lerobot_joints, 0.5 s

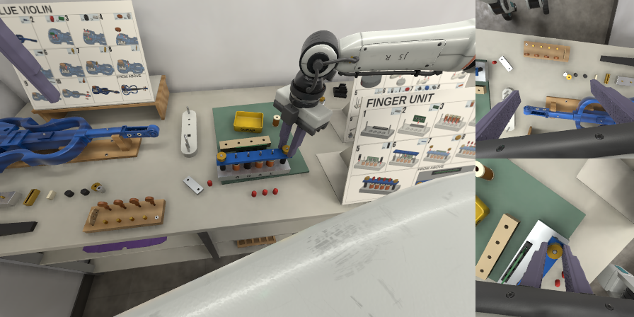R joints 108 63 -114 116 -86 79 129, 404 -289 104, 0 0 -100, -98 -21 0, 27. L joints 112 37 -81 81 -75 115 -131, 483 219 346, 0 0 -100, 0 100 0, 128. Torso joints 400. Base. Head -22 53. Camera 139 -28 511, 56 -22 -80, -37 -93 0
{"right_j1.pos": 108.0, "right_j2.pos": 62.6, "right_j3.pos": -114.0, "right_j4.pos": 116.0, "right_j5.pos": -85.9, "right_j6.pos": 79.3, "right_j7.pos": 128.9, "right_grip.pos": 21, "left_j1.pos": 112.0, "left_j2.pos": 36.7, "left_j3.pos": -80.6, "left_j4.pos": 80.8, "left_j5.pos": -74.9, "left_j6.pos": 114.6, "left_j7.pos": -131.0, "left_grip.pos": 100, "t1.pos": 400.1, "forward.pos": 0.0, "left.pos": 0.0, "turn_left.pos": 0.0, "pan.pos": -21.9, "tilt.pos": 53.0}

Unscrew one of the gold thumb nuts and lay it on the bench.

{"right_j1.pos": 106.4, "right_j2.pos": 62.8, "right_j3.pos": -111.8, "right_j4.pos": 115.9, "right_j5.pos": -86.3, "right_j6.pos": 80.4, "right_j7.pos": 66.1, "right_grip.pos": 17, "left_j1.pos": 112.1, "left_j2.pos": 36.6, "left_j3.pos": -80.6, "left_j4.pos": 80.7, "left_j5.pos": -74.8, "left_j6.pos": 114.6, "left_j7.pos": -131.0, "left_grip.pos": 100, "t1.pos": 399.7, "forward.pos": -0.1, "left.pos": 0.0, "turn_left.pos": 0.0, "pan.pos": -21.9, "tilt.pos": 53.0}
